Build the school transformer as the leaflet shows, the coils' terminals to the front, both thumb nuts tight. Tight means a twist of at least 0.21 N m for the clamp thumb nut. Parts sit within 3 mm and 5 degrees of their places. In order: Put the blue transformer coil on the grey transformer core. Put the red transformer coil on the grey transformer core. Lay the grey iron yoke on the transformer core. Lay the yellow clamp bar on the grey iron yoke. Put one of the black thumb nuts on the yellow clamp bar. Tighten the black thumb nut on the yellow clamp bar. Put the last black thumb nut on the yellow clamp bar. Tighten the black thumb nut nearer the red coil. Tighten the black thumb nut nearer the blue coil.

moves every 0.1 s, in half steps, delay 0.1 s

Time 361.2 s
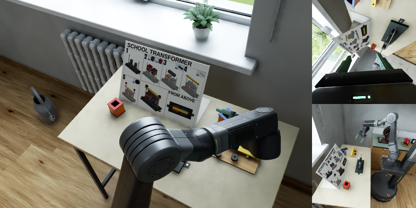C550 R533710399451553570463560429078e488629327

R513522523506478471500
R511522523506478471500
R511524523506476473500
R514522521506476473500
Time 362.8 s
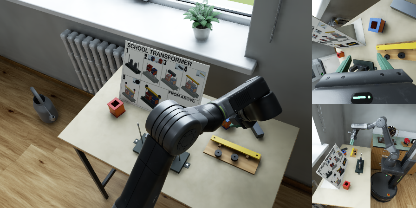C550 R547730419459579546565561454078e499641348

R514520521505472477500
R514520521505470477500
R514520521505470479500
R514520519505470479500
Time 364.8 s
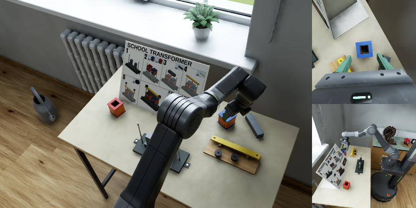C550 R559756440482595526583501555078e504662371

hold
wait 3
R497496497
hold
hold
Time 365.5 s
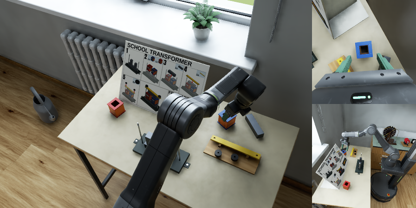C550 R559756440483595526583500555078e504662371

hold
R491506514500496498500
R484512525500494498500
R485520521
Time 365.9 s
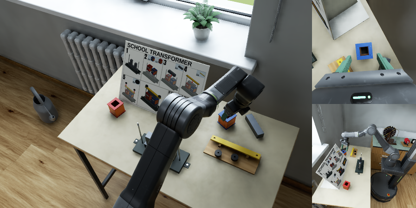C550 R558757442483595526582500557078e503662372

R492524510
R494522507
R495520505
R495520505
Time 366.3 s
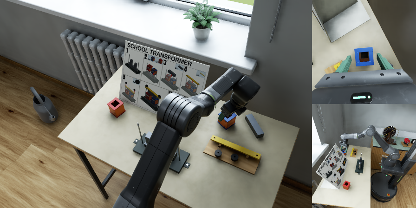C550 R556762445483595525582500557078e503665375

R495518503
R496510501
hold
hold
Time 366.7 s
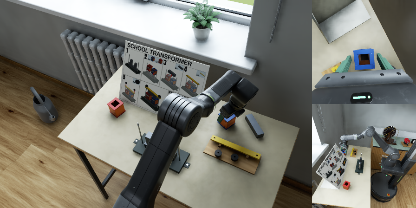C550 R556766446483595525582500557078e503667376

R500498500500500500460
R500498500500500500460
R498498498500500500460
R498498498500500500460
R498498498500500500490
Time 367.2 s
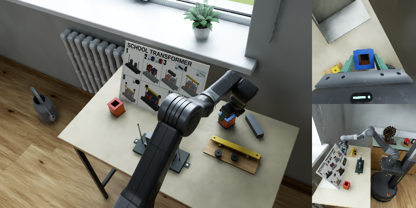C550 R556766446482595525582500557058e503667376

R498498500500500500490
R498496500500500500490
R498484500
R500466498
R500448498
R498438498
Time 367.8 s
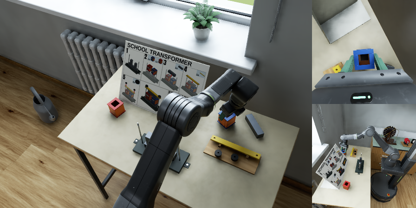C550 R556762446482595525582500557058e502665375

R498446500
R498462500
R498482498
hold
